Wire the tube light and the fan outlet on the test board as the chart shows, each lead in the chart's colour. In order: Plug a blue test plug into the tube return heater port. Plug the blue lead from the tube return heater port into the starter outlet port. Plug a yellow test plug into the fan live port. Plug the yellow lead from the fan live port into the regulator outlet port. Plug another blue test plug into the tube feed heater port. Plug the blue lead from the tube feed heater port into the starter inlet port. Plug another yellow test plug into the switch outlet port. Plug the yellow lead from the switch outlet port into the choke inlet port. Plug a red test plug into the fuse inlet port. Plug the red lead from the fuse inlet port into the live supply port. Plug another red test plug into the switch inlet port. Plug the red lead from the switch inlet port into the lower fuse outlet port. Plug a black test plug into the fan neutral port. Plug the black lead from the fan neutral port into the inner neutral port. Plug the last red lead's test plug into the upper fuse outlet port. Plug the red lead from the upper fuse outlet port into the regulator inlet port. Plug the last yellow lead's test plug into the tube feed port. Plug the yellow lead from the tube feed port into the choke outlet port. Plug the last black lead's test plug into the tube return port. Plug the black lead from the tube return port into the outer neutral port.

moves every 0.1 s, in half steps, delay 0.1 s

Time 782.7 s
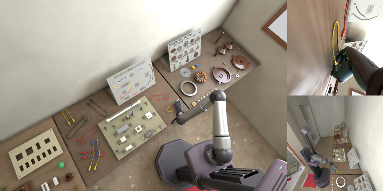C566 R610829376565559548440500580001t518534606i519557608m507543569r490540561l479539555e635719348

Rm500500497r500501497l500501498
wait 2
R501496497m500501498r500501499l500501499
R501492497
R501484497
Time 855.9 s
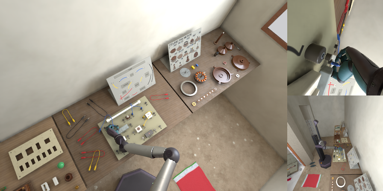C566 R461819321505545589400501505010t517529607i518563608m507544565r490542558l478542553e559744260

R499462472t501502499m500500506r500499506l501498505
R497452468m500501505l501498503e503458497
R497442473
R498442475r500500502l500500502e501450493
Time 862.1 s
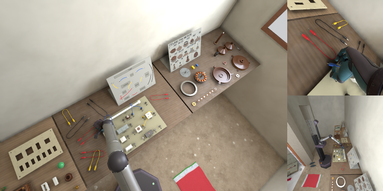C566 R435823312506598480416516553010t518530606i518565608m507544574r490540566l479539560e483709251

hold
R504500498
R504502498501498502500
R503506497
R503510497
R503512497500498500500
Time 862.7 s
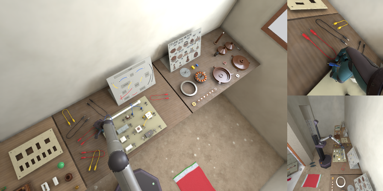C566 R435824311506598480416516552010t518530606i518565608m507544574r490540566l479539560e483709251

R504514498
R504512498
R504508498
R502506499
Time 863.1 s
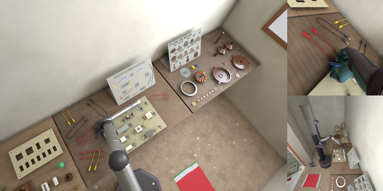C566 R435826311506598480416516551010t518530606i518565608m507544574r490540566l479539560e483711252

hold
hold
hold
hold
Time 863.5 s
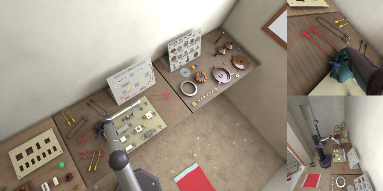C566 R435827311506598480416516551010t518530606i518565608m507544574r490540566l479539560e483711252

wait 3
Rt500499501
hold
R502500499498500501500
R499502498
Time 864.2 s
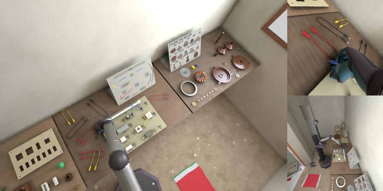C566 R435827311506598480416516551010t518529606i518565608m507544574r490540566l479539560e483711252

R499504498496500502500
R497504499496500502500
R502498499500500500500
R504498500500500500500
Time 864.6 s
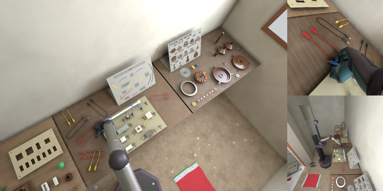C566 R434827311506597478416516551010t518529606i518565608m507544574r490540566l479539560e483712253

hold
Rt499500501
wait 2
R502500499
R502500499498500501500
R500500500
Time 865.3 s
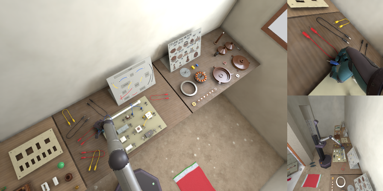C566 R434827311506597478416516551010t518530607i518565608m507544574r490540566l479539560e483712253

R497500499497500499500t499499500
R496500500497500497500
R495500498t499499500
R495500498497500497500
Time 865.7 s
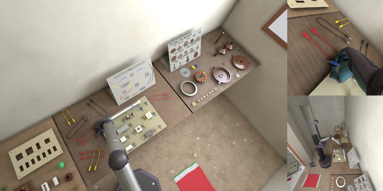C566 R434827311507597477416518551011t517529607i518565608m507544574r490540566l479539560e482713253

R497500497t499500500
R499504498
R501504497t501501500
R502506499
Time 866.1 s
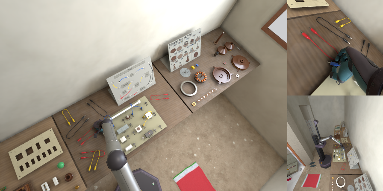C566 R433828311508597476416520550011t517529607i518565608m507544574r490540566l479539560e481714252

R502504499500502500500
R502504499
hold
R504502498500500500500
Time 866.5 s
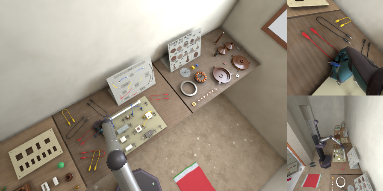C566 R433828311508597475416520551010t518529606i518565608m507544574r490540566l479539560e480714252

Rt499500500
hold
hold
hold
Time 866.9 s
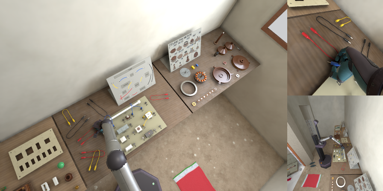C566 R433828311508597475416520551010t518530606i518565608m507544574r490540566l479539560e480714252

hold
Rt499504501i500495500
hold
Rt499504500i500495500
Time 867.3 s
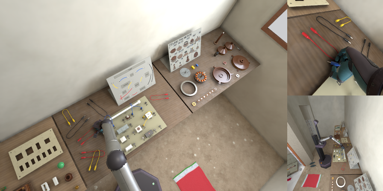C566 R433829311508597475416520551006t518532607i518562608m507544574r490540566l479539560e480714252

Rt499503500i501495500
Ri501495500
Rt499499500i501495500
Rt499499499i500498499
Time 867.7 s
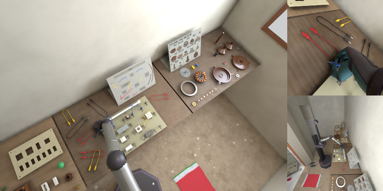C566 R433829311508597475416520551002t518534607i519557609m507544574r490540566l479539560e480715252

Rt499503498i500496497m500500498r500501498l500500498
Rt500504498i501496497m500500497r500500497
Ri501496498l501500497
R502498499m500500497r500500497
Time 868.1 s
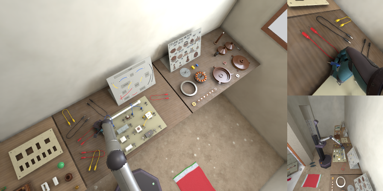C566 R433829311508597475416520551001t519534606i519556607m507544571r490540564l479539558e480715252

Rt499502499i500497499m500500497r500500497l501501498
Rt499503499m500500497r500500497l500500498
Rt499502499m500500497r500501498l500500498
Rl500501499
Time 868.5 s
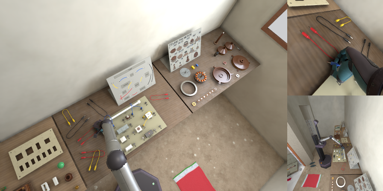C566 R433829311508597475416520551001t518534606i519556608m507544568r490540561l479540555e481714252

hold
Rm500500501
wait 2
R502494499
R502490499
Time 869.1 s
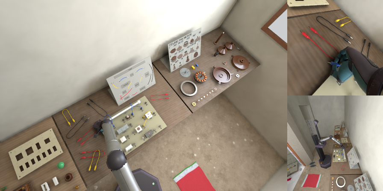C566 R433829311508597475416520551001t518534606i519556608m507544568r490541560l479541555e481714252

R502484499
R502480499
R501476497
R501476497
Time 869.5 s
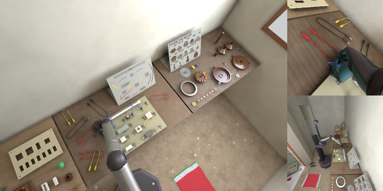C566 R433826311508597475416520551001t518534606i519556608m507544568r490541560l479541555e481713252

R501480497
hold
hold
hold
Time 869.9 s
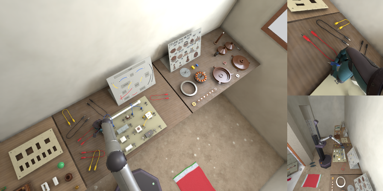C566 R433824311508597475416520551001t518534606i519556608m507544568r490541560l479541555e481711251

R504492500t500503499i501496498l500499500
R504488500t500505498i501494497m500500499r500501499l500500499
R504482498t500506498i501493497m500500497r500501498l500500498
R502482499t501507497r499501497
R502480499m500500497l500501498
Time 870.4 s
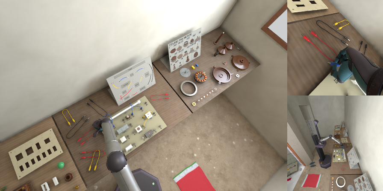C566 R433822311508597475416520551000t518534606i519555608m507544566r490542558l479541553e481710251

R502484499m500501498r499501498
R502488499r500501498l500501499
hold
hold
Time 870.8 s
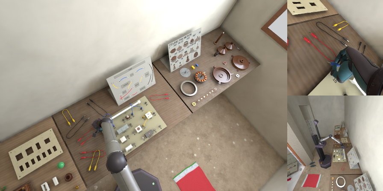C566 R433820311508597475416520551001t518534606i519555608m507545564r490543556l478542551e481709250

hold
R507484497504498500500
R514470496510494498500
R524448494518490497500
R533434497526486495500
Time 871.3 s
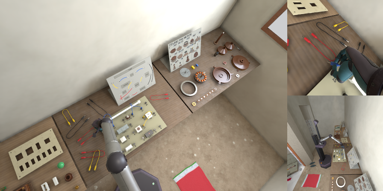C566 R434817311509597479416519550001t518534606i519555608m507545564r490543556l478542551e482704248

R544430501533484495500
R551432508536480493500m500500499
R559440516538478492500t501508496i502492496
R564444523537478491500t501510495i502491495
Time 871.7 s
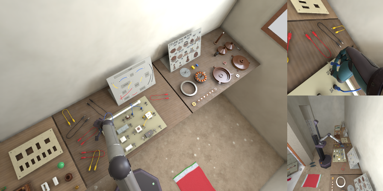C566 R441806312513599498411513545001t518534606i519555608m507545563r490543556l478542551e489692243

R570452527537478491500t501507497i501493496l500500499e555456485
R572458530538480492500
R571468533538480492500
R572476537539480494500
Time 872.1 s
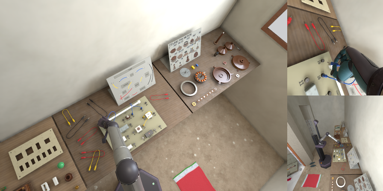C566 R452799318517596521407508536001t518534606i519555608m507545563r490543556l478542551e500685241

R573488538539480494500
R574496540538482497500
R575502544537486499500
R574506547535488500500
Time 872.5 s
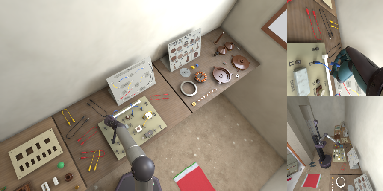C566 R464797325516589543404505527001t518534606i519555608m507545563r490543556l478542550e521687247

R574510547535488500500t501508496i502492496
R569514544538488501500i502493496
R561520537539488501500t501509495i502492495
R550524531541486500500t500511495i501489494
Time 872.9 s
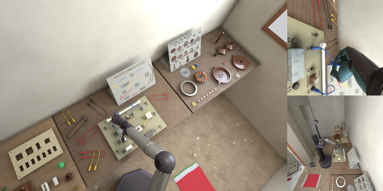C566 R474798333514580559402501521001t518534606i520555608m507545563r490543556l478542550e541697251

R532536514542486497500t500512494i501488493e632656509
R515548500540486498500t501514493i501487492
R503558492532490497500t501516491i501486490
R501558491522494499500
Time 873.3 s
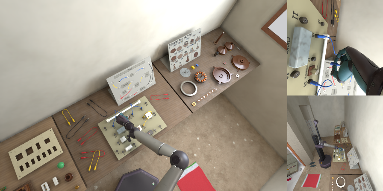C566 R480805337508562578401498512001t518534607i520555609m507545563r490543556l478542550e567727253

R498550494t501511494i501489493
R498540496t500508496i500492496
R499524498
hold
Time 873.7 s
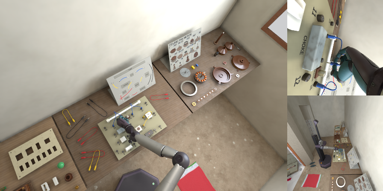C566 R480813336507557582401497511001t518534607i519555609m507545563r490543556l478542550e570738253

hold
hold
hold
hold
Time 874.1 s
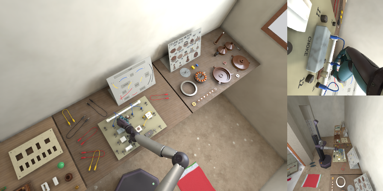C566 R480814336507557582401497511000t517535607i519555609m507545563r490543556l478542550e570739253

R499498498
R497498497
hold
hold
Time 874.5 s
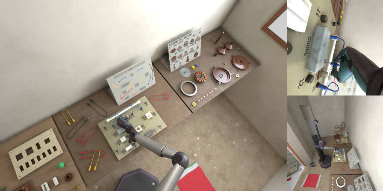C566 R480814336507557582401497511000t517535607i519555609m507545563r490543556l478542550e570738253

hold
hold
hold
hold
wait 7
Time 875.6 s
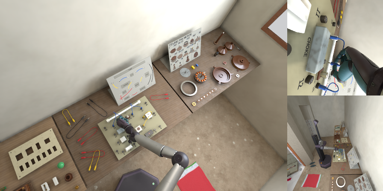C566 R480814336507557582401497510000t517535607i519555609m507545563r490543556l478542550e570738253

hold
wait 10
R501500497
R503502497
hold
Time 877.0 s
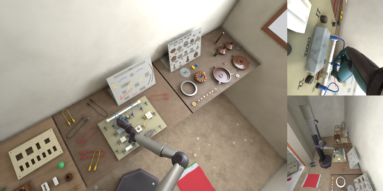C566 R480814336507557582401497510000t517535607i519555609m507545563r490543556l478542550e570738253

R501504497
R501504497502500499500
R501506497
R501506497
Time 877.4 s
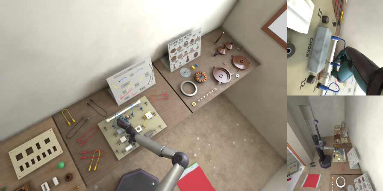C566 R480815336507556582401497511000t517535607i519555609m507545563r490543556l478542550e570740253

R501506497
R501506497
R501506497
R499506498
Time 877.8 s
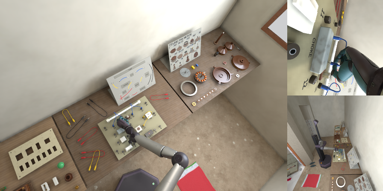C566 R480816336507556582401498510000t517535607i519555609m507545563r490543556l478542550e570741253

R501506497
hold
Rt502509496i502491495
Rt502511495i502490494
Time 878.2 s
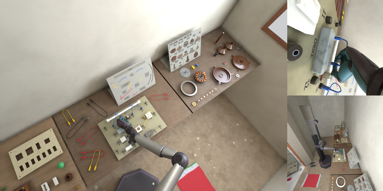C566 R480817336507556582401497511000t517535607i519555609m507545563r490543556l478542550e570742253

Rt502512494i502489493
Rt502513493i503487492
Rt502514492i502486491
R502498499t502515491i500485490
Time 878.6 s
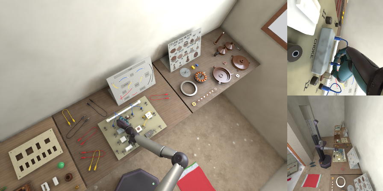C566 R480817336507556582401497511000t516535607i519555609m507545563r490543556l478542550e570742253

hold
hold
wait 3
Rt503519489i503482487
Rt503520488i503481486
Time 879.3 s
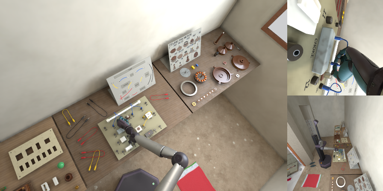C566 R480817336507556582401497511000t517535607i519555609m507545563r490543556l478542550e570742253

R501498497
R499500498i504481486
R498502496
R498504496t503518489i504482488
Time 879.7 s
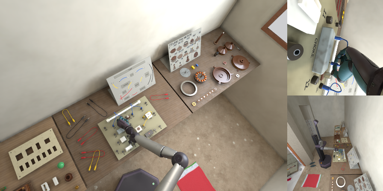C566 R480817336507556582401498511000t517535607i519555609m507545563r490543556l478542550e571742253

Rt503516491i503485490
R499506498t503517490i504483489
R499508498t503519488i504482487
R499510498t503520487i504481486
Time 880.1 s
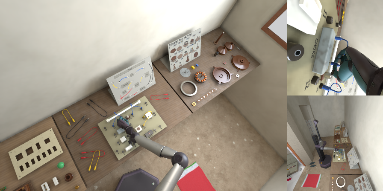C566 R480817336507556583401498511000t516535607i519555609m507545563r490543556l478542550e570742253

R499510498
R499510498
R499510498
R499512498
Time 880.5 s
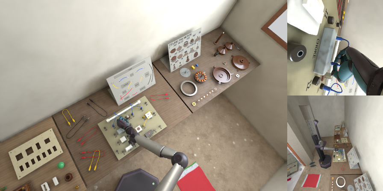C566 R480818336507556583401498510000t516535606i519555609m507545563r490543556l478542550e570743253

hold
R500514500
R500516500
hold
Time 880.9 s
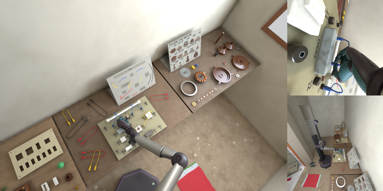C566 R480818336507556583401497510000t515536606i519555608m507545563r490543556l478542550e570744253

R498516501
hold
R500500500500500500500
hold
